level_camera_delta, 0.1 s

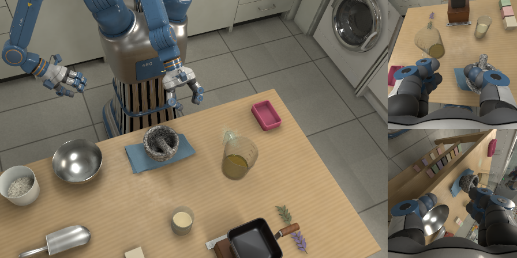R -323 1035 795, 73 68 -8, 68 -73 -8, 50, tips 0 -37 116, 15 35 118, -15 36 117. L 67 973 721, 41 66 -63, -88 9 -48, 38, tips 0 31 116, 15 -30 117, -15 -29 117. Camera 1238, 8 84 53, 100 -9 0

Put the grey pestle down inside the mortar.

R500500500500500500501t500500500i500499499m500500500 L503498502500500500501t500500500i500501500m500500500
